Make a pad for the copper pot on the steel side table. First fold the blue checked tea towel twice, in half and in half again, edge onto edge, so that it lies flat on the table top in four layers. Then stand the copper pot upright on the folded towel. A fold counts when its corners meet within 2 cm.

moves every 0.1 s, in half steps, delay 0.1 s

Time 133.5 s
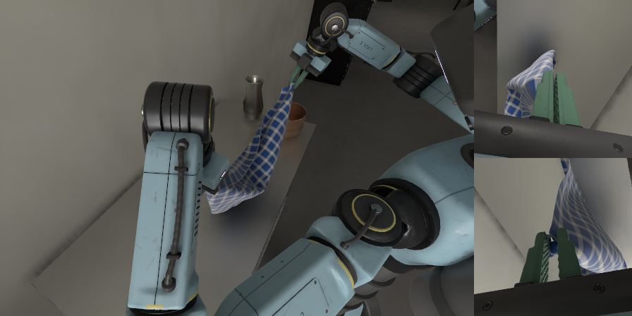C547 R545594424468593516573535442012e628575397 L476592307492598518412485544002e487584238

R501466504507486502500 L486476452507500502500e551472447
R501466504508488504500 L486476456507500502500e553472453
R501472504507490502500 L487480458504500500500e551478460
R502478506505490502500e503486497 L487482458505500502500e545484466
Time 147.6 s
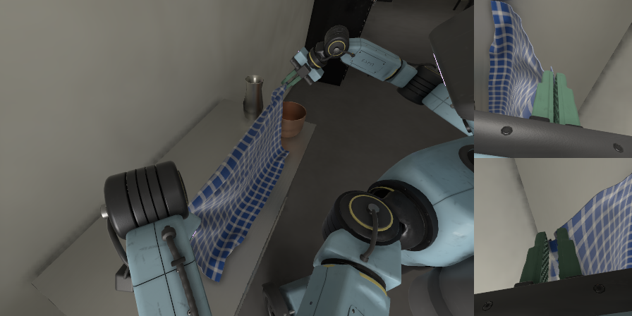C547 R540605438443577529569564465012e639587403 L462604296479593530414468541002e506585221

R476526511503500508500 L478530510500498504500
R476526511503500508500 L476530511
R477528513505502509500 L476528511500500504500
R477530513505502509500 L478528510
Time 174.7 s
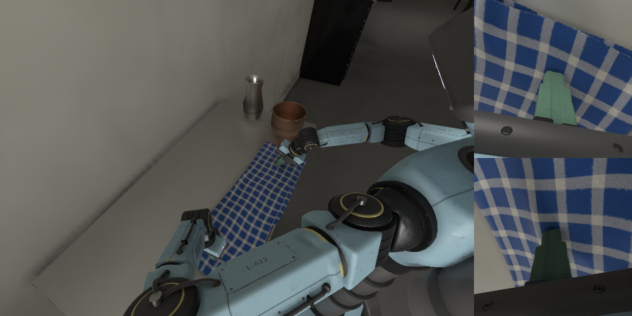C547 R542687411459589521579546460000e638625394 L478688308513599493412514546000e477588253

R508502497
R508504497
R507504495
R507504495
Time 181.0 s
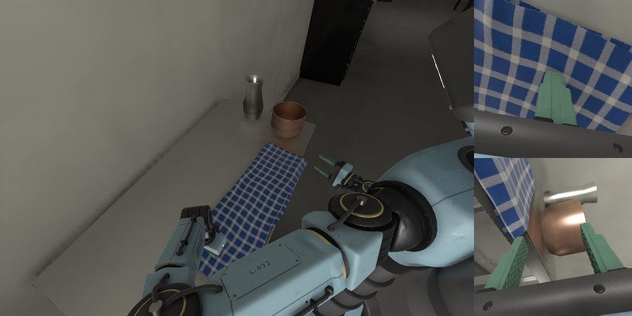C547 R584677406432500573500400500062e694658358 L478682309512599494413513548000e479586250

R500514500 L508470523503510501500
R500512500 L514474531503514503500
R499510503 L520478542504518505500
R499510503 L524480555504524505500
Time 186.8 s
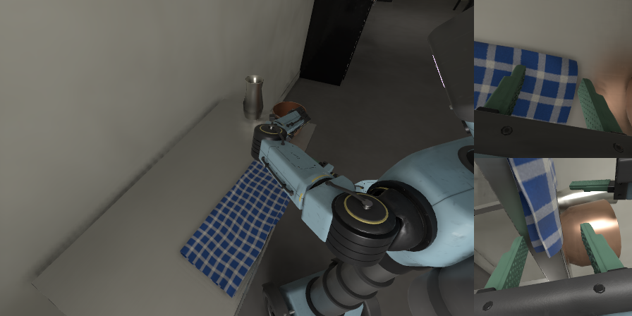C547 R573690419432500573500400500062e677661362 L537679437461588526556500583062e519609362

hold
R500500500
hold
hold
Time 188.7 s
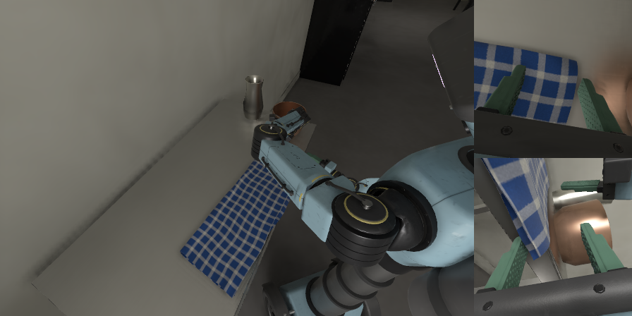C547 R575685418432500573500400500062e682661361 L537679437461588526556500583062e519609362

R502488499
R500488500
R500490500
R502494499
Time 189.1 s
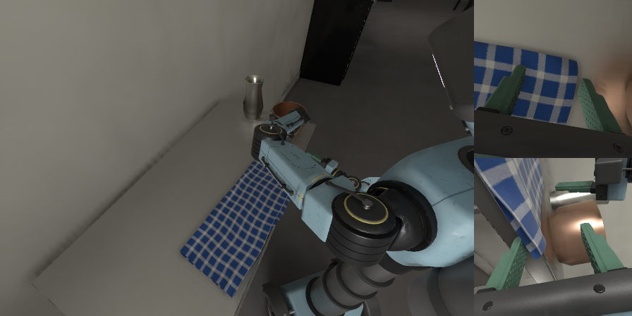C547 R576683417432500573500400500062e683660361 L537679437461588526556500583062e519609362

hold
hold
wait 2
R497502503500502500490
R495504504500502500479
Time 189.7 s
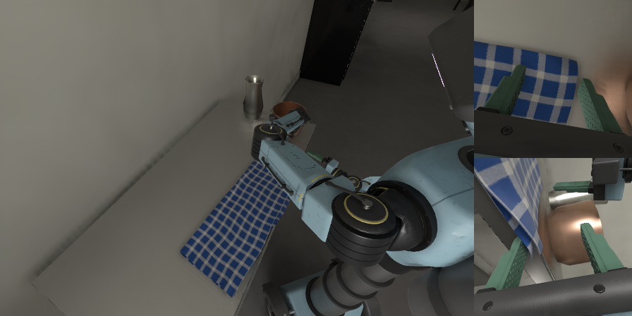C547 R576682417432500573500400500062e682660361 L537679437461588526556500583062e519609362

R497508503
R498512501500500500488
R498514501
R496514501500500500486
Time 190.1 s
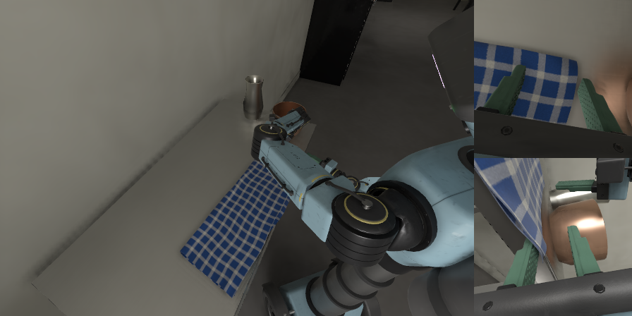C547 R575684418433500574500400500031e681661361 L537679437461588526556500583062e519609362

R496514501
R497514499500500500483
R497514499
R498512501
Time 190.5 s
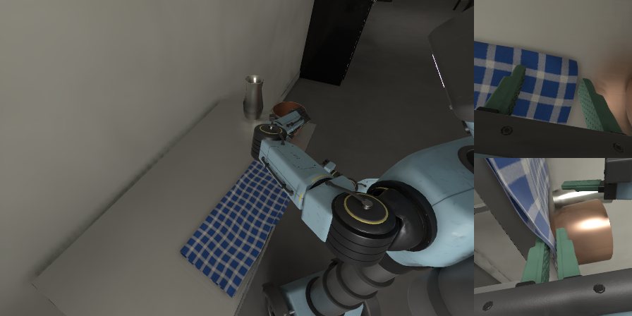C547 R574687418433500574500400500003e679661361 L537679437461588526556500583062e519609362

R500506500
hold
R500502500
hold
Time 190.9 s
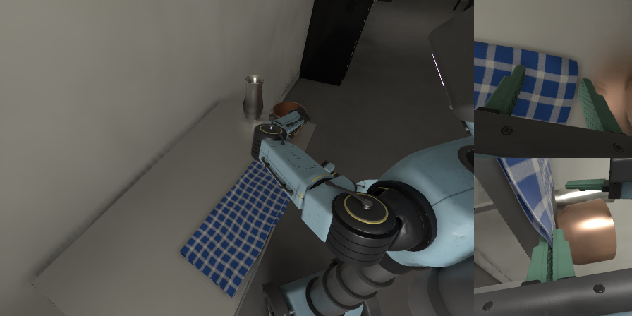C547 R574688418433500574500400500003e679662361 L537679437461588526556500583062e519609362

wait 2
L498502501500500500503
L494506502
L492510503500498500500
L492512503500498500496
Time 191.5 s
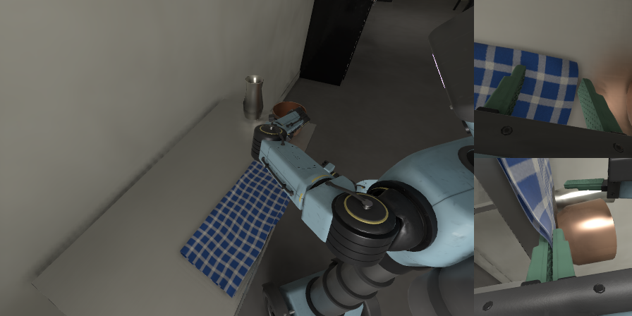C547 R574688418433500574500400500003e679662361 L536681437461588526555499583062e520610362

L493514505
L492516503501500502495
L494518500
L494516500
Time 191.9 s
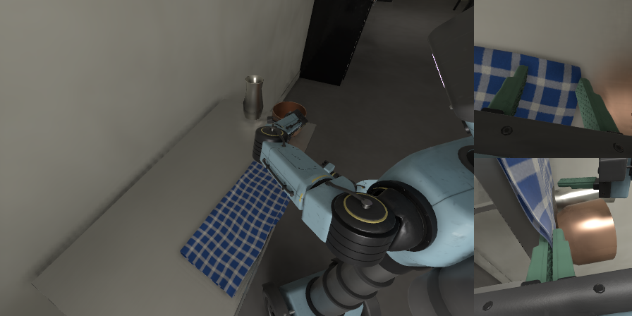C547 R574688418433500574500400500003e679662361 L534684438461588526555500584057e521611362

L494514500
L496510501
hold
hold
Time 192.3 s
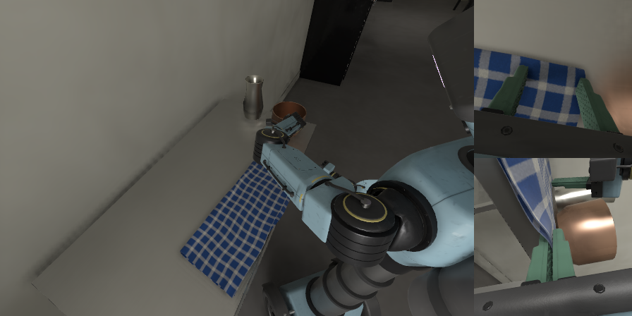C547 R574689418433500574500400500003e679662361 L533686438460588526555500584057e521613362

hold
L500502500
L500504500
L500506500
L500506500500500500497
L500508500
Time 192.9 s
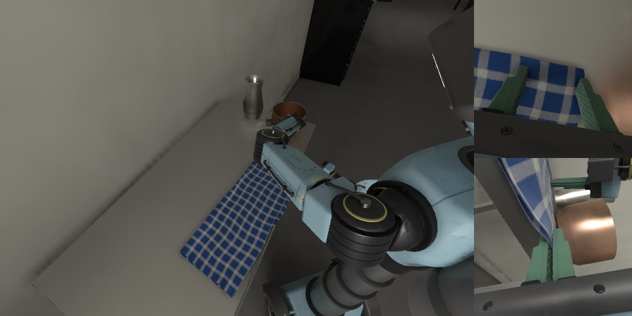C547 R574688418433500574500400500003e679662361 L533687438460588526555500584055e522613362

L499508498
L499508498
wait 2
L499508498497500499505
hold
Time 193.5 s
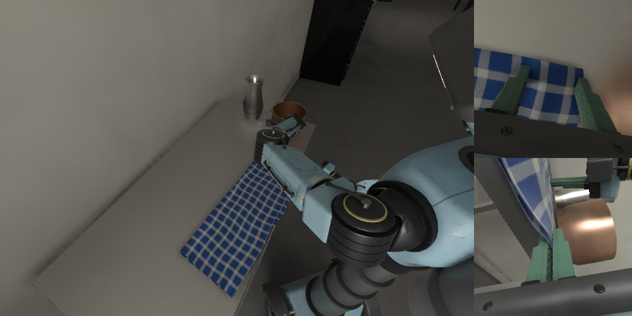C547 R574688418433500574500400500003e679662361 L533687438460588527555499584054e522613361

hold
L500508500498500501497
hold
hold
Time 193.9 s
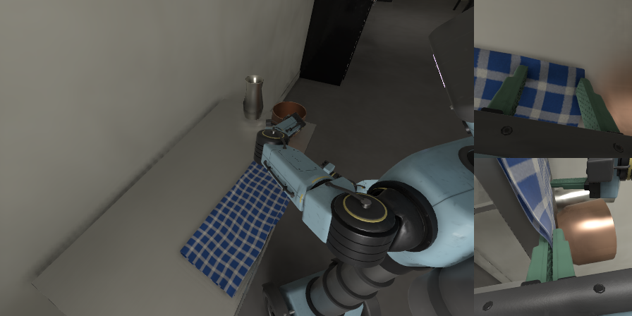C547 R574688418433500574500400500003e679662361 L533687438460588526555500584055e522613362

hold
L499508498500500500494
L499508496
L498508494497500499494
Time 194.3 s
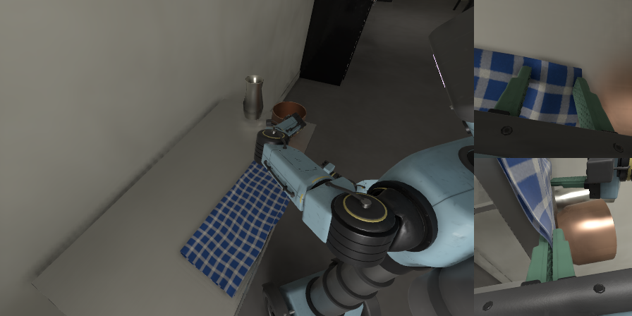C547 R574688418433500574500400500003e679662361 L534687438460588527555499584050e521613361

L497508492
L497508492498500501494
L497508492
L498508494498500501494
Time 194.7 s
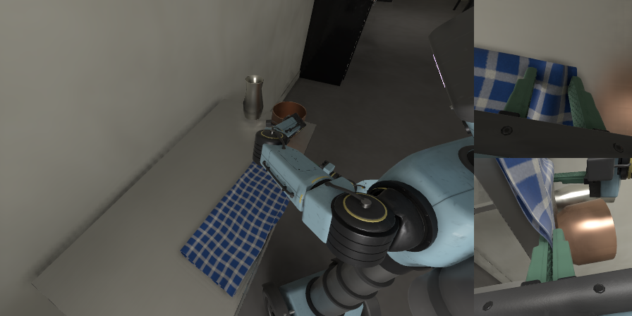C547 R574688418433500574500400500003e679662361 L533687437460588527555499584038e520613361

L498508494
L498508494497500499493
L499508492
L499508492498500501494
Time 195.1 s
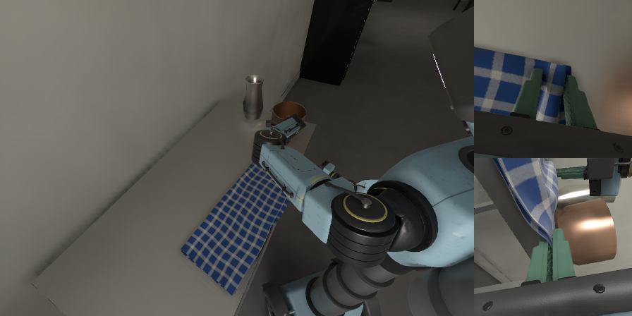C547 R574688418433500574500400500003e679662361 L533687436461588526555499584025e520613361

L497508492
L495508493498500501494
hold
L497508492497498499493
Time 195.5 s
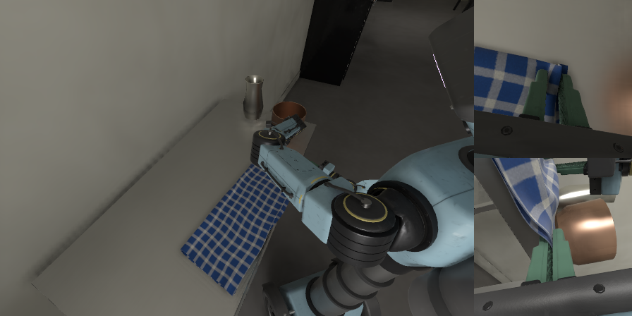C547 R574688418433500574500400500003e679662361 L533687435460588527555500583015e519613360

L497508492497498499493
L497508492498500501494
L498506494498500501494
L497508497498500501495
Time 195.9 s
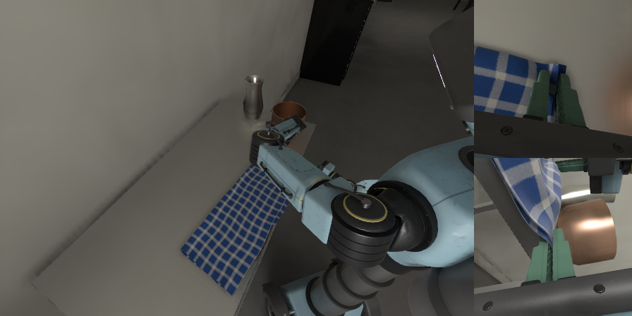C547 R574688418433500574500400500003e679662361 L533687434461588526554500584010e518613360

L497508499500500500495
L499508498500500500495
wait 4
R500498500499500498500 L499506498
R500496500503500497500 L499504496
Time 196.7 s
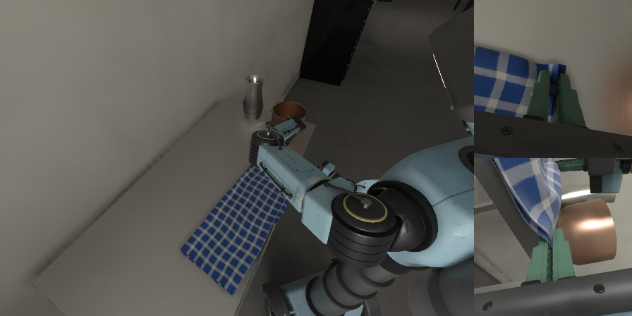C547 R574688418433500574500400500003e679662361 L533687434460588527555499584010e518613360

R500492500507500495500 L499500496
R500488500509500495500 L497496499
R500484500512500491500 L498492501499500498500
R500480500516500490500 L500486500501500497500
